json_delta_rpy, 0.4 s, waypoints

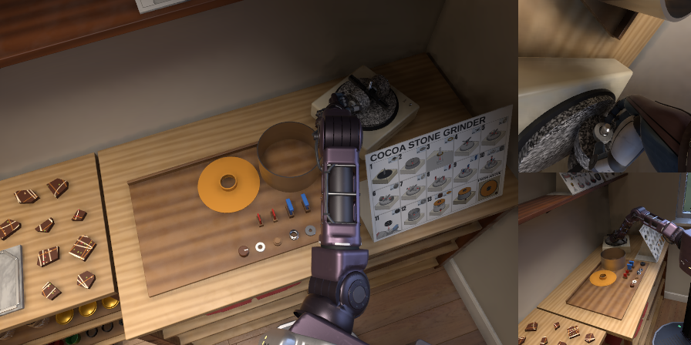R 253 -762 127, -51 -81 -28, 81 -35 -47, 19, tips 13 17 91, 15 60 92, 5 37 54, -9 36 49, -18 34 44. Base. Camera 77 32 1156, 28 -39 -88, -88 -47 -7

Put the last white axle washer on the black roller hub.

{"arm": {"position": {"x": 1.6, "y": 4.2, "z": 0.0}, "grip": 0.34, "thumb": {"thumb_x": -0.5, "thumb_y": -7.1, "thumb_z": -0.4}, "index": {"index_x": -1.1, "index_y": 5.2, "index_z": -1.0}, "middle": {"middle_x": 0.0, "middle_y": -1.0, "middle_z": 7.3}, "ring": {"ring_x": 0.1, "ring_y": -1.6, "ring_z": 4.1}, "little": {"little_x": 0.8, "little_y": -0.9, "little_z": 3.8}}, "base": {"forward": 0.0, "left": 0.1, "turn_left": 0.0}}
